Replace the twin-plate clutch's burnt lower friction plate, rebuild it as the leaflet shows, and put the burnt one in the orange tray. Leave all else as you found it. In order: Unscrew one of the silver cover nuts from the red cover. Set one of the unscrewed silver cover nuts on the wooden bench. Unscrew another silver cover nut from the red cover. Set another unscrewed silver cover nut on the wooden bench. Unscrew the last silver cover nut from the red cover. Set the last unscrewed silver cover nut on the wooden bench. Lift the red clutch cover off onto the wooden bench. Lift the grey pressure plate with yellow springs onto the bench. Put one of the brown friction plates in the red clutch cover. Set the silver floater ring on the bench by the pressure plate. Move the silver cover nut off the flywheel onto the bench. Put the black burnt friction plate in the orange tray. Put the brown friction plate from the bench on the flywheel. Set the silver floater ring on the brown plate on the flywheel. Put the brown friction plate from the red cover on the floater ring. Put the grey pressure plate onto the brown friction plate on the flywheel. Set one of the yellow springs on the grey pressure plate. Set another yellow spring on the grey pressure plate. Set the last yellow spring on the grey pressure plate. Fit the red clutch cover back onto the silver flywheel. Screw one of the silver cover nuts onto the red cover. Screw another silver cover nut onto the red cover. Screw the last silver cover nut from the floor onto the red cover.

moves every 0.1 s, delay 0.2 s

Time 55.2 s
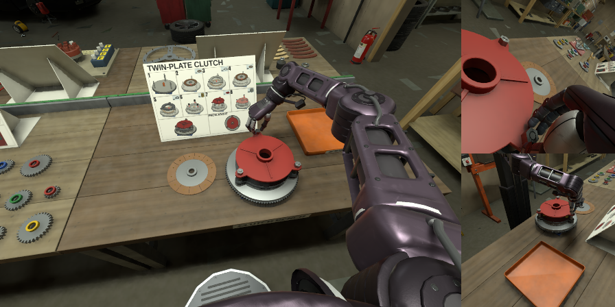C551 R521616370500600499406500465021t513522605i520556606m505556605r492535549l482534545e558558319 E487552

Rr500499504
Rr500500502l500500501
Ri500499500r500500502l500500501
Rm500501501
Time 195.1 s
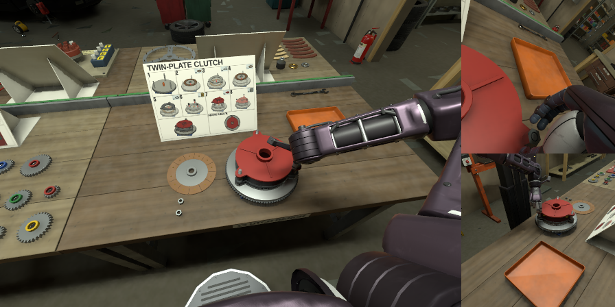C551 R549616334499600500564500577029t513518605i520560606m506560605r492534555l483533550e588536299 E487552

Rt500505500i500494500m500495500
Rt500500499m500495500
Rt500505498i500498499m499499499
Rt501510497i500497498m499499498r500500498l500500498
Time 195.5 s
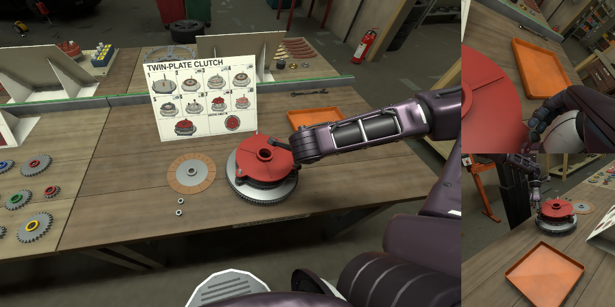C551 R549616334499600500564500577017t513524605i520553606m506554605r492534555l483533550e588536299 E487552

Rt500509498i500498499m500500499
Rt500507499i500499500r500500497l500500498
Rt501507498i499498499m500499500l500500498
Rt501508498i499497499r500500498
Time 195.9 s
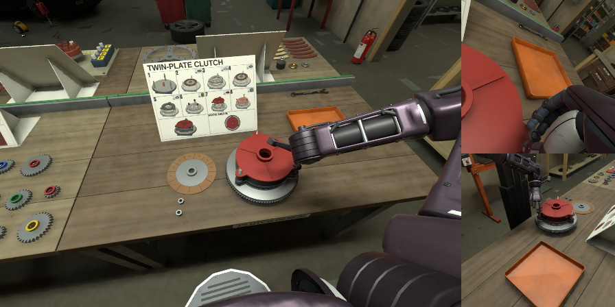C551 R549616334499600500564500577014t513525604i520551605m505552604r492534553l482533548e588536299 E487552

Rt501510497i499496499m500497499r500500498l500500498
Rt501511497r500500498
R500499501500499500500t501513496i499495498r500500498l500501498
R499499501500487500500m500497499r499500498e513506487
R499500500500471500500t502514496i500494498m500496499r499500498l500501498e528517471
R499500500500461500500i500495499r500501498e537528458
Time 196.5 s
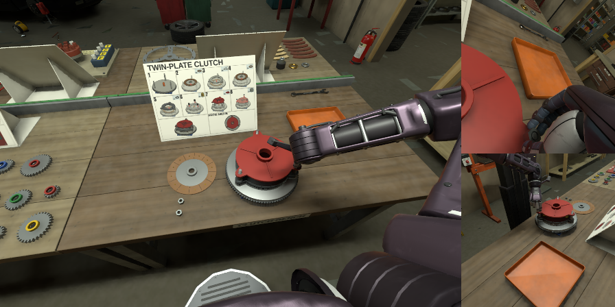C551 R549616334499600500562501579013t513526604i519550605m505551604r492534550l482534545e589536299 E487552

R499499500501457500500e536532452
R499499500501457500500r500501499l500501499e530530453
R499500500501457500500e522523458
R499500500500458500500
